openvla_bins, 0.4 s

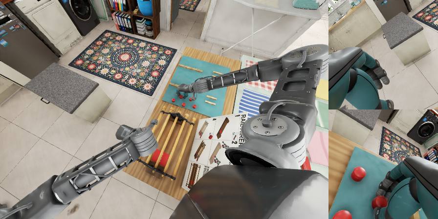R 127 -99 817, 0 42 91, -79 -56 26, 16, tips 15 29 124, 23 61 125, 6 60 125, -10 42 56. L -170 126 552, -8 39 92, 92 38 -8, 28, tips 15 -25 124, 24 -68 125, 6 -68 125, -10 -40 66. Base. Camera 1590, 0 -42 -91

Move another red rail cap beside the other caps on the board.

127 128 128 128 128 128 57 127 113 132 128 137 130 128 137 131 128 128 128 128 128 128 128 128 128 73 128 128 128 128 128 128 128 128 128 128 128 128 128 128 128
